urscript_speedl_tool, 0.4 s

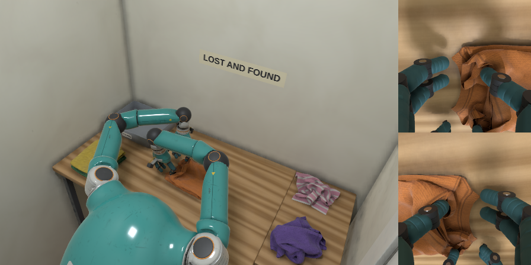R -111 1043 1006, 16 98 14, -81 5 59, 35, tips 0 -27 146, 12 26 147, -12 25 147. L -44 1045 1102, -2 99 -11, 82 -5 -57, 35, tips 0 27 146, 12 -25 147, -12 -26 147. Base. Camera 1885, 2 63 78, 100 -4 0

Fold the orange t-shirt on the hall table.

speedl(in_tool([-0.007, 0.037, -0.033, -0.09, -0.01, 0.00]), a=5) # right
rq_move(175) # right
set_thumb([0.000, -0.005, 0.000]) # right
set_index([0.000, 0.006, -0.001]) # right
set_middle([0.000, 0.006, 0.000]) # right
speedl(in_tool([0.000, -0.036, -0.034, 0.09, 0.01, 0.01]), a=5) # left
rq_move(175) # left
set_thumb([0.000, 0.004, 0.000]) # left
set_index([0.000, -0.003, 0.000]) # left
set_middle([0.000, -0.005, -0.001]) # left
set_base([0.000, 0.000, 0.000])
